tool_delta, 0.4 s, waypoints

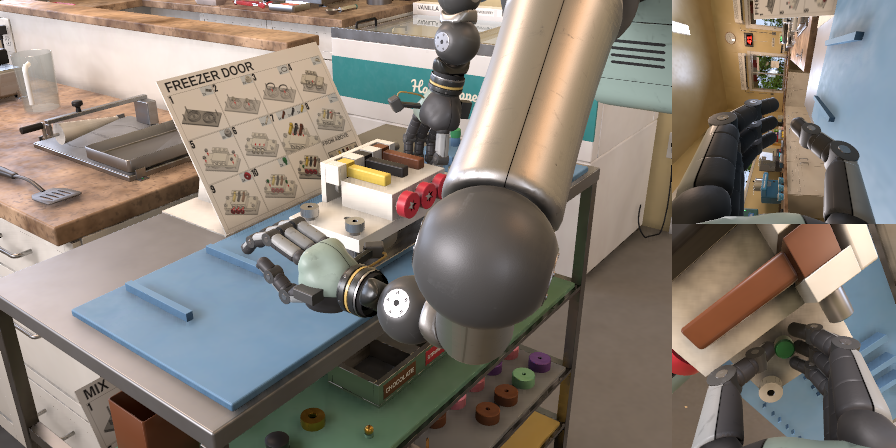R 144 470 1263, -21 98 6, -30 -12 95, 19, tips 0 -19 145, 23 13 145, 0 18 147, -23 13 145. L -109 433 862, -76 0 65, 0 100 0, 14, tips 0 17 145, 23 -15 147, 0 -15 147, -23 -15 147. Base. Camera 566, -2 42 91, 100 4 0

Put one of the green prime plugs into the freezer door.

R500500501500500500503t500499500i500502500m500501500r500501500 L501500499501500501500t500500500i500500500m500501499r500500500 B500500500
